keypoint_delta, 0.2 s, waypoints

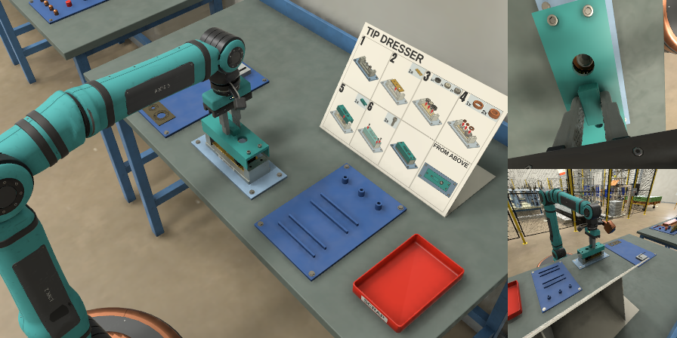R -120 904 1013, 0 100 0, -79 0 -61, 22. Camera 1018, -5 72 69, 100 7 0

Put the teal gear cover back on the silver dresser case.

R500506500490500493510500508
